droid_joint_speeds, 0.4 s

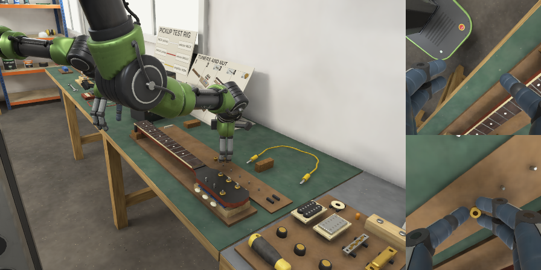R joints -17 10 67 35 -53 119, 525 -31 40, 0 0 -100, -45 -89 0, 7, tips 0 -13 145, 12 12 146, -12 11 146. L joints -42 -42 129 -40 -81 -95, 223 187 150, 1 0 -100, 79 62 0, 65, tips 0 42 145, 12 -41 147, -12 -41 147. Torso joints 842. Base. Camera 13 -708 505, 49 77 -42, 85 -53 2

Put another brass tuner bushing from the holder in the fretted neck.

[0.15, -0.34, 0.72, -0.06, -0.41, 0.09, 0.95, 0.000, 0.000, 0.000, 0.000, 0.000, 0.000, 0.000, 0.000, 0.000, -0.01, 0.00, 0.00, 0.00, 0.00, 0.01, 0.47, 0.000, 0.000, 0.000, 0.000, 0.000, 0.000, 0.000, 0.000, 0.000, 0.000, 0.000, 0.000, 0.000]
